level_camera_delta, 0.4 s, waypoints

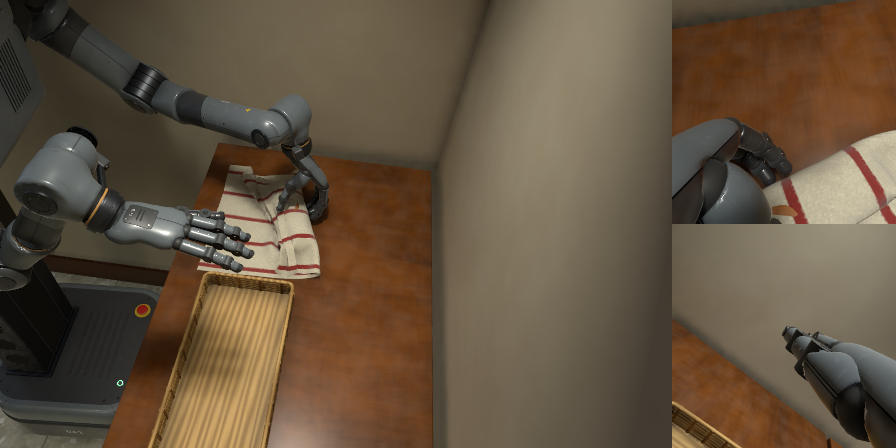R -174 680 476, 31 95 -4, 94 -31 -11, 28, tips 58 103 74, 33 143 96, 6 153 101, -22 144 97. L -16 896 775, -36 84 -40, -86 -47 -22, 67, tips 17 -4 124, 27 -87 125, 6 -88 125, -16 -87 122. Base. Camera 943, 6 77 63, 100 -8 0

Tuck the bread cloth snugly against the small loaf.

R500500500500500500501t500500500i500501499m500501499r500500501 L494497498501498495516t499507500i501491500m500492500r499491500 B500500500
